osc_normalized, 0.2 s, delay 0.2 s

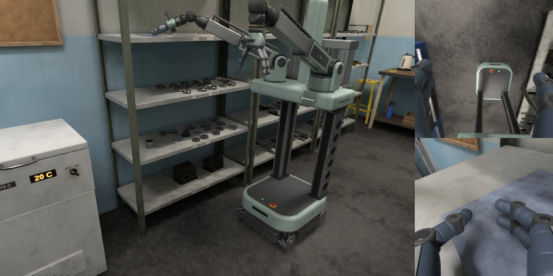R 708 -616 1384, 74 -56 -37, -62 -78 -5, 30, tips 0 -24 145, 12 22 147, -12 24 146. L 683 170 1261, 0 0 -100, 0 -100 0, 126, tips 0 75 145, 12 -74 147, -12 -74 147. Camera 1621 976 1442, -60 -70 -38, -77 64 2

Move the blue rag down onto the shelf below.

[-0.078, 0.155, -0.004, 0.000, 0.000, 0.000, 0.53, 0.000, 0.000, 0.000, 0.000, 0.000, 0.000, 0.000, -0.001, 0.006, 0.000, 0.000, 0.000, 0.000, 0.000, 0.000, -1.00, 0.000, 0.000, 0.000, 0.000, 0.000, 0.000, 0.000, 0.000, 0.000]
